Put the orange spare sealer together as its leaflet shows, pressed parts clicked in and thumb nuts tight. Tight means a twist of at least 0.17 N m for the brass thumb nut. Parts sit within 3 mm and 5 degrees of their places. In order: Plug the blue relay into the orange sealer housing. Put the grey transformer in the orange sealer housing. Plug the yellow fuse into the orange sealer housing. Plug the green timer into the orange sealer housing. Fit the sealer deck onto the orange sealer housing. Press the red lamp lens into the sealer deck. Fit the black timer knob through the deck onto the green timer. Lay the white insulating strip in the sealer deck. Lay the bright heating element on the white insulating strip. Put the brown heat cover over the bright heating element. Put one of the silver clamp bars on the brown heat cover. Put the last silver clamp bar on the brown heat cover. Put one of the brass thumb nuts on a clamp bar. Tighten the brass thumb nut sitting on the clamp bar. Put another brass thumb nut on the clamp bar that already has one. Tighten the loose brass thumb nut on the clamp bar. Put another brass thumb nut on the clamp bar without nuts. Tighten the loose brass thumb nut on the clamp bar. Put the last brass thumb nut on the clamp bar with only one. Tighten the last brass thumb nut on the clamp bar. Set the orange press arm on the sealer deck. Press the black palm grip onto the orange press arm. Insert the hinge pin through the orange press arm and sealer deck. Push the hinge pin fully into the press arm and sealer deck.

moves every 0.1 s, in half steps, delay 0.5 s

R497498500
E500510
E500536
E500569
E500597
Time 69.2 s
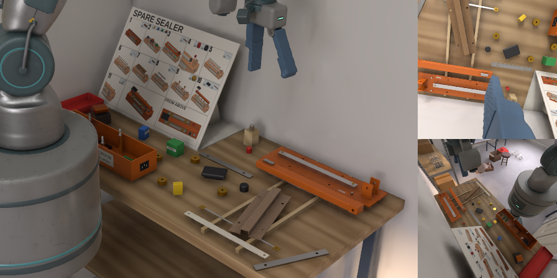C528 R528642609500600500437500578090e448531585

E500608
E500597
E500567
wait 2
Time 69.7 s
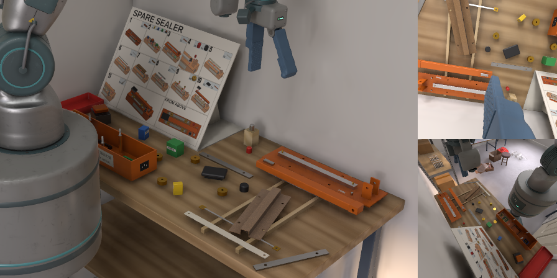C528 R528642609500600500437500578090e449531585

hold
hold
hold
hold
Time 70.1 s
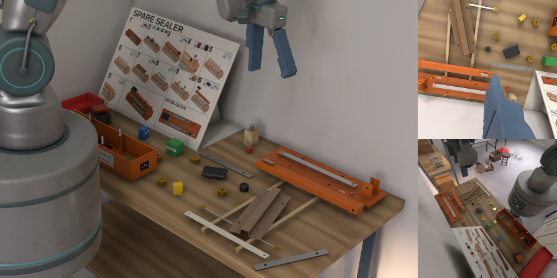C528 R528642609500600500437500578090e449531585

hold
E486489
E458466
E423437
E395413
E382402
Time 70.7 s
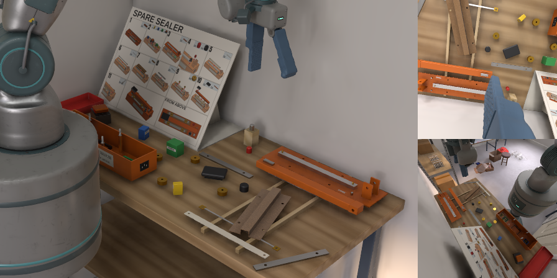C528 R528642609500600500437500578090e449531585

E390408
E417431
hold
hold
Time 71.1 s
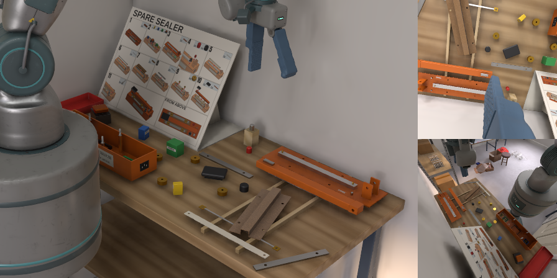C528 R528642609500600500437500578090e449531585

hold
hold
hold
hold
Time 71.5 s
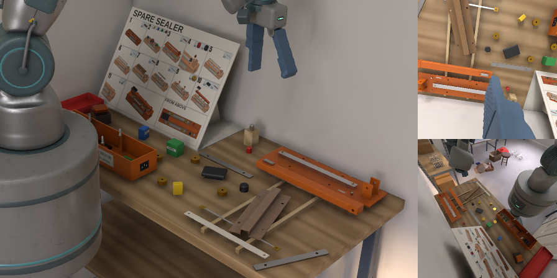C528 R528642609500600500437500578090e449531585

hold
R478500511503500497500
R457502524504498495500
R434504537506496492500
R424506546508496491500
R416508550508496491500
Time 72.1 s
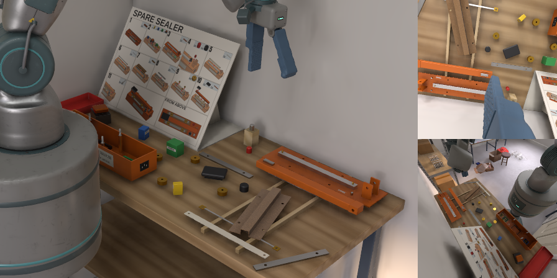C528 R528642609500600500437500578090e449531585

R413508552508496491500
R413508552509496492500
R414508549509496492500
R418512553509496492500
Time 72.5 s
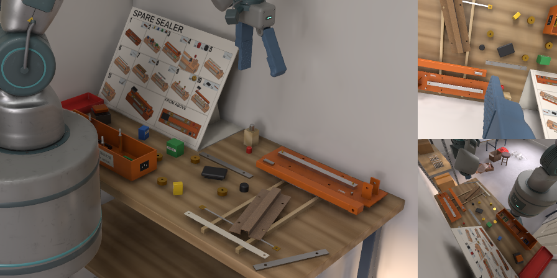C528 R519643614504600503436500576090e439528584

R422516556510496492500
R429522565510496493500
R437526570511496491500
R444530577511496491500
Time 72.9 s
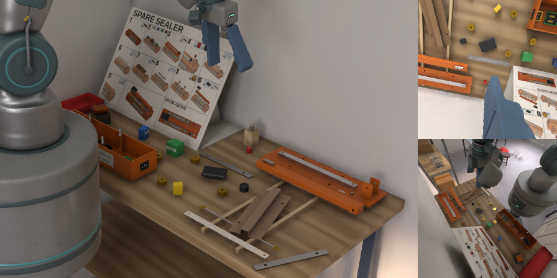C528 R504645624510599508434501575090e429525584

R448532580510496493500
R450536580510496493500
R451536581511496491500
R452534579511496492500
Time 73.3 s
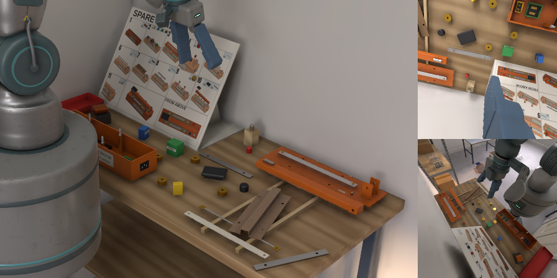C528 R487650637517598515432501573090e421523584

R451532576510496493500
R460528562509496494500
R471520545507498496500
R484510524
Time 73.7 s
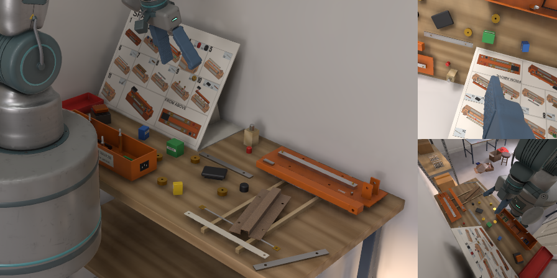C528 R476657653522595521430501571090e422525592

hold
hold
hold
hold
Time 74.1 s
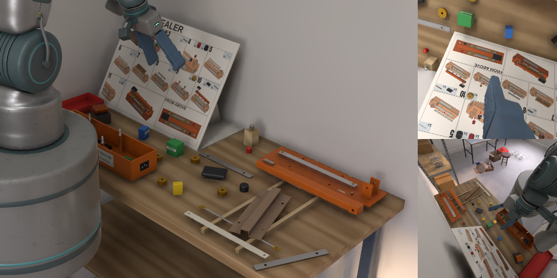C528 R468663667526593526428501570090e423527600

hold
R500496494
hold
hold
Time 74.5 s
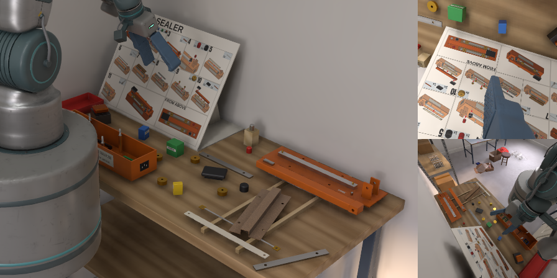C528 R466664670527592528428500570090e423528602

hold
E501500
E517500
E545500
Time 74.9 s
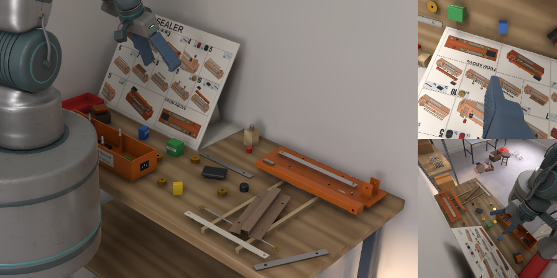C528 R467664669527592528428500570090e423528602

E581500
E612500
E632500
E636500
E624500
E598500
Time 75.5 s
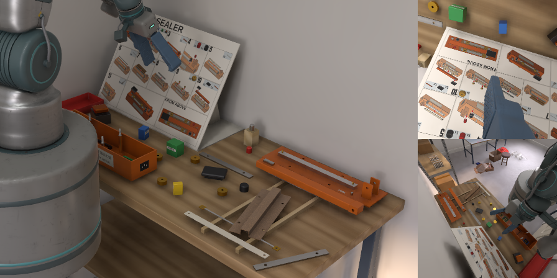C528 R467664669527592528428500570090e423528602

E561500
hold
hold
hold
